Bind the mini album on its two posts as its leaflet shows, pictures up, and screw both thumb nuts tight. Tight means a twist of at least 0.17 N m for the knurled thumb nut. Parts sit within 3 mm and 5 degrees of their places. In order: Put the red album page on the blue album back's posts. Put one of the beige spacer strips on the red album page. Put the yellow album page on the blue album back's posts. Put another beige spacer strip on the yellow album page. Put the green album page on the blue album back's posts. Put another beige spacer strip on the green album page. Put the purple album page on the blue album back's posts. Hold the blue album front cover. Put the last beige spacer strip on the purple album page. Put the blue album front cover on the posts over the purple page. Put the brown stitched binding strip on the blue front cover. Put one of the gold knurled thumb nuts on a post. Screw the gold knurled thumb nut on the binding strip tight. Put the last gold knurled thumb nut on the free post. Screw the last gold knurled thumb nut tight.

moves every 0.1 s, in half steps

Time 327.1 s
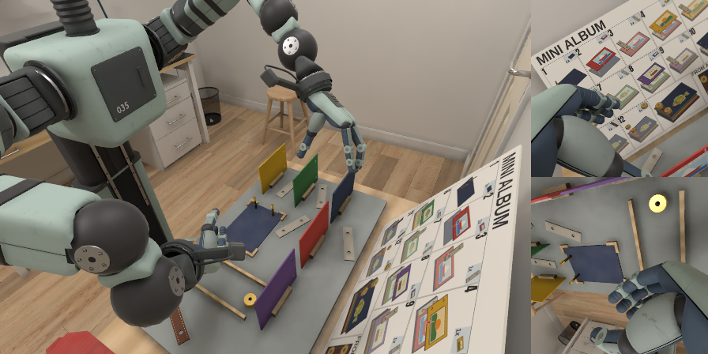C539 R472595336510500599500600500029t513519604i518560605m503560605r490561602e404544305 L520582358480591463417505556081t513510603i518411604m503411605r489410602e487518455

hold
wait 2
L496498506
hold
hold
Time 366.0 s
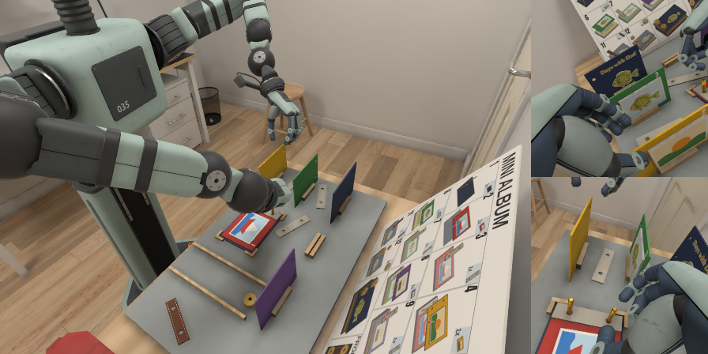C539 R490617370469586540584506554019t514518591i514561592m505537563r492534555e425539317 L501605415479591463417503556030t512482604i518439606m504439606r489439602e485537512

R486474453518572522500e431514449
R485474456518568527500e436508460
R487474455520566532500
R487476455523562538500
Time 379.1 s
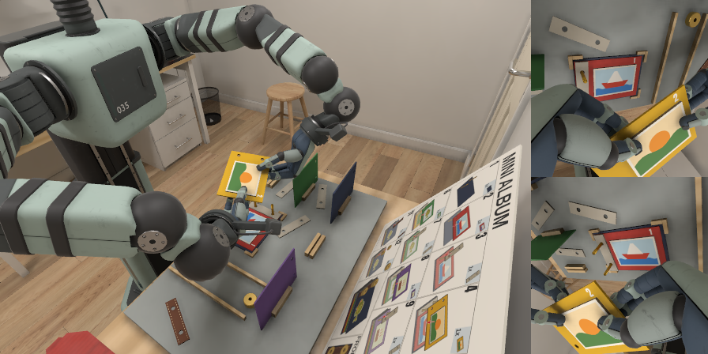C539 R482597355516488598490599514001t513532604i518545606m504545604r489544602e409550306 L491596370405500468500400500003t513469605i516453606m503455606r489456602e490544437

Li499499499r500498500
Lt500503499i499497499m500496499r500496500
Lt500507499i500493499m500493500r500491500
Lt500508500i502491500m500491501r500491500
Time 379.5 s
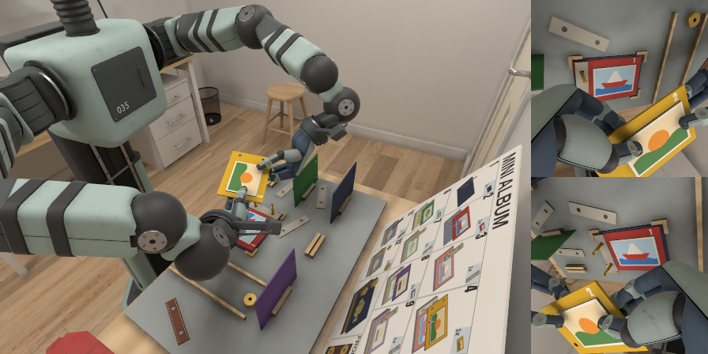C539 R482597355516488598490599514001t513532604i518545606m504545605r489544602e409550306 L491596370405500468500400500009t513472604i515450605m503451605r489452602e490544437

Lt500505500i502494500r500492500
Li502498500r500496500
Li501500500m500499500
Lt500501500i501499500m500498499r500498500
L503498505t500505500i500496500m500495499r500495500
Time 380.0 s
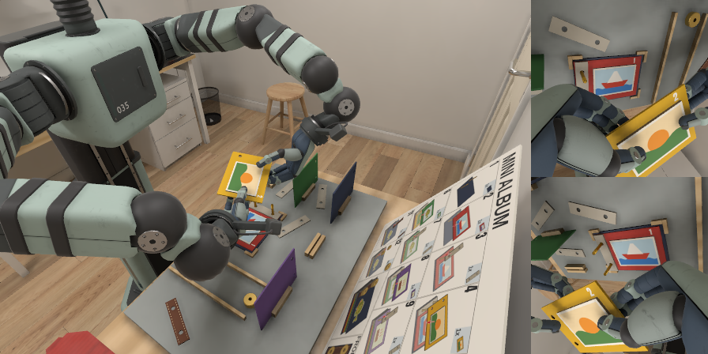C539 R482597355516488598490599514001t513532604i518545606m504545605r489544602e409550306 L491596370405500468500400500020t513477604i517444605m503444605r489444602e490544438

L509498509499500498500i500495500m500495500
R497500504498502501500 L518500514497502495500
R495500504496504500500 L526500521495502489500
R494504505492508497500 L532500529492504479500
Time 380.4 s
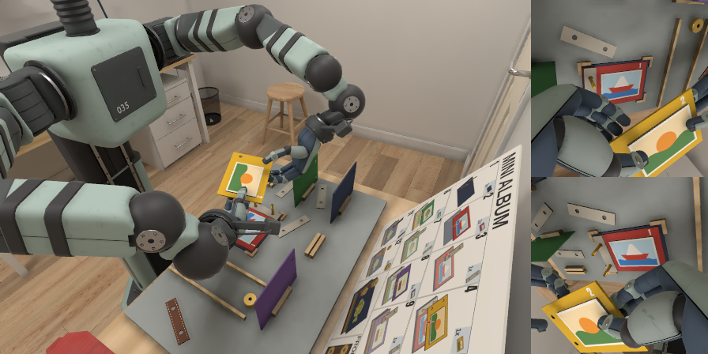C539 R482598355518489598490599513001t513532604i518545606m504545605r489544602e408550306 L495596372405503469496400502030t512482604i517439605m503440605r489439602e490544438

R492506506487514495500e473510491 L536498533489508468500
R486510507478520495500e461508484 L535496539484512454500
R481514507473526495500 L530496543480514445500
R480516510468530494500t500510497i499492497r501498499 L527496547478514442500
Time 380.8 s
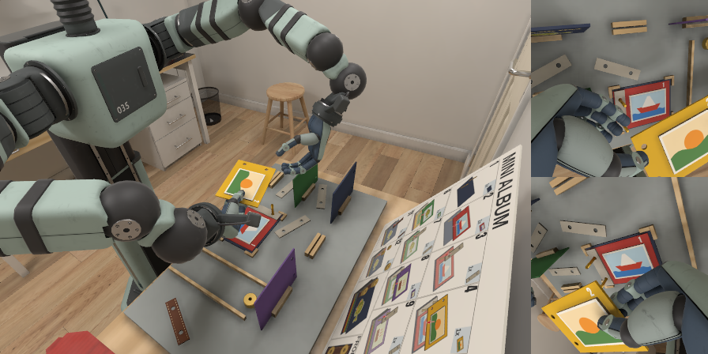C539 R480601356531502595494600500001t513532604i518545606m504545605r489544602e399552303 L503597380408529474467407514030t512482604i517439605m503440605r489439602e492535448

R481518512467530492500 L526500548479514439500
R484522512470528493500 L527500545478514437500e505468587
R485528510473524495500 L527500545478514437500e500476587
R489530505479518497500 L529500546478514437500e496480587
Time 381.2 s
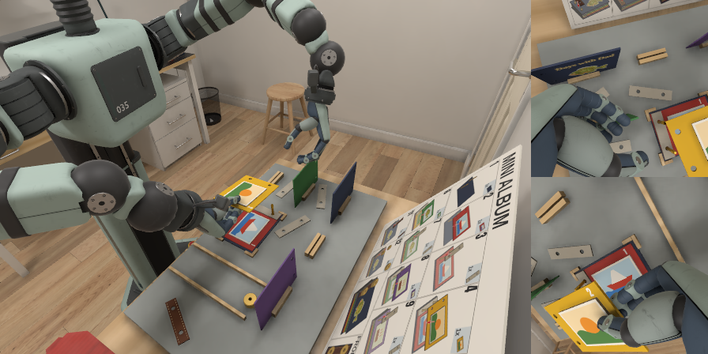C539 R477606357549520585497598479001t513532604i517545606m504545604r490544602e392552301 L510598389426562475433433533030t512482604i517439605m503440605r489439602e493527467

R493530504486512498500 L528502548478516437500e492486589
R495524504 L526500548479514439500
R497518504496502502500 L526500548479514439500
R498508501498500501500 L521506539481512447500
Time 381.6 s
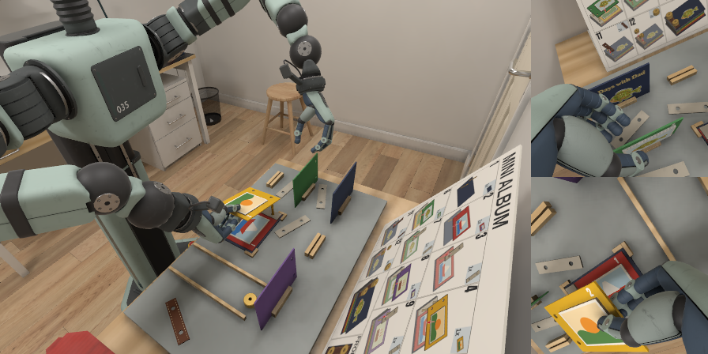C539 R477612358554526580496596472001t513532604i517545606m504545604r490544602e392553301 L517599398457585470417475549030t512482604i517439605m503440605r489439602e491525486

L516514528484510454500
R500500500 L511520517488508466500
L504522507491506478500
L498520501
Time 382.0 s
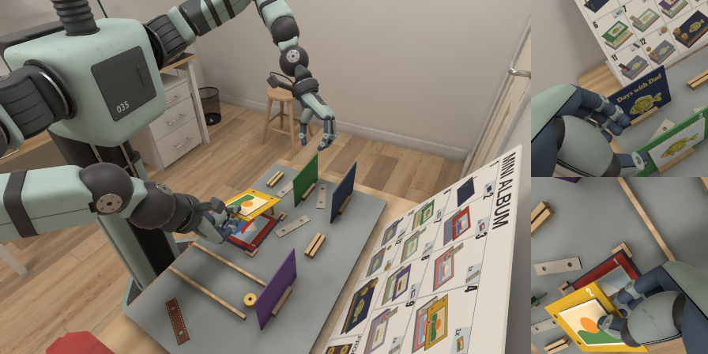C539 R477612358554526580496596472001t513532604i517545606m504545604r490544602e392553301 L520603402477590463417502556030t512482604i517439605m503440605r489439602e491529494

Rr500499500 L495514498498500496500
L494506496
hold
hold
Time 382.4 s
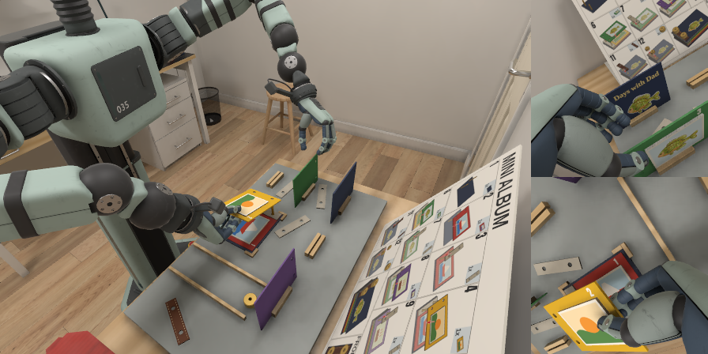C539 R477612358554526580496596472001t513532604i517545606m504545604r490544602e392553301 L520605401479590463417504556030t512482604i517439605m503440605r489439602e491531494

hold
hold
hold
R497498499 L499500498
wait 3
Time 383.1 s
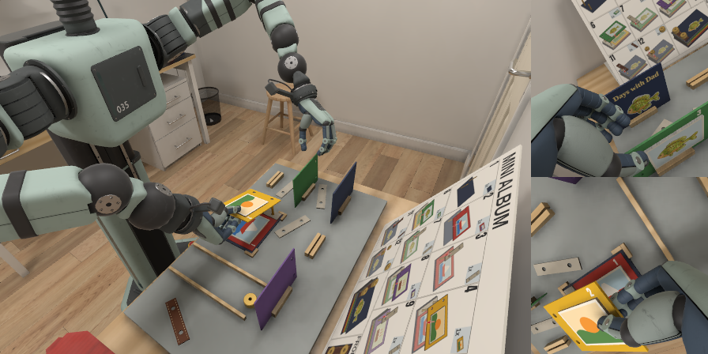C539 R477612357554526580496596472001t513532604i517545606m504545604r490544602e392553301 L520605401479590463417504556030t512482604i517439605m503440605r489439602e491531494

R501506502501500502500
R503514501504498503500
R503516501504498505500
R503516501504498505500
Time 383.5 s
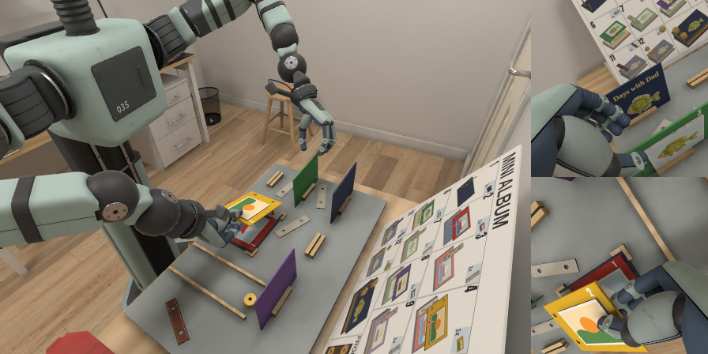C539 R477615357553525581493596474001t513532604i517545606m504545604r490544602e394554301 L520605401479590463417504556030t512482604i517439605m503440605r489439602e491531494

R501512502
R500510500
R497504499
R495502498
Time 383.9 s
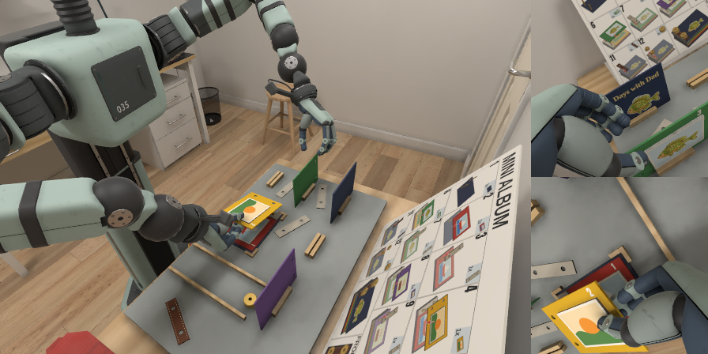C539 R478617357552525582493597475001t513532604i517545606m504545604r490544602e395554302 L520605401479590463417504556030t512482604i517439605m503440605r489439602e491531494

R494500496
R494502496
R496504497t499510496
R497506499
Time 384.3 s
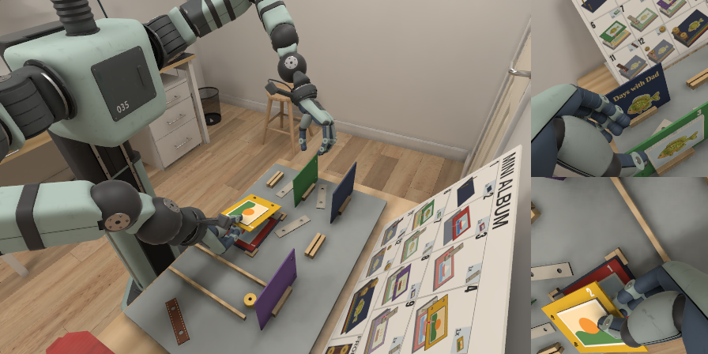C539 R477618356552525582493597475001t513532604i517545606m504545604r490544603e394555301 L520605401479590463417504556030t512482604i517439605m503440605r489439602e491531494

R498506501
R499506503 L498498501
hold
hold
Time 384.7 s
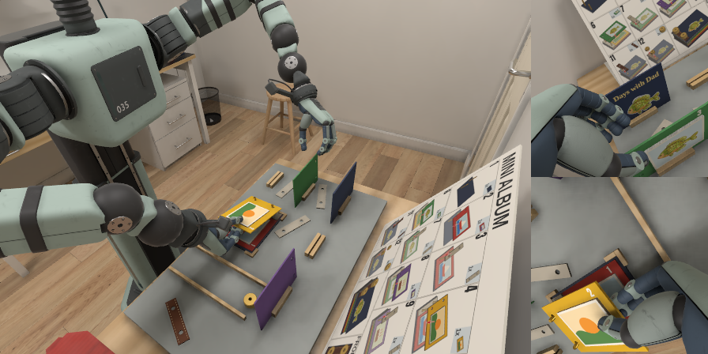C539 R477619356552525582493597475001t512532604i517545606m504545604r490544603e394555302 L520605401479590463417504556030t512482604i517439605m503440605r489439602e491531494

hold
R498502501
R499506503
R497510504498500501500
R496514502t500508498i500494498
